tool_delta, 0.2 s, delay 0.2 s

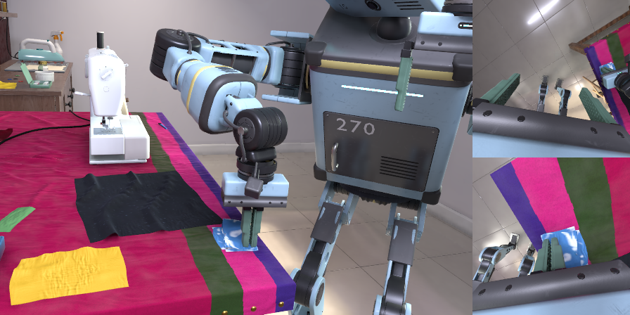R 51 361 675, -1 100 0, -99 -1 -14, 3. L 295 79 556, 0 100 0, -90 0 44, 110. Camera 375, 2 29 96, 100 -7 0

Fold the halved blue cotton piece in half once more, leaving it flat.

R499493479497500500515 L500500500
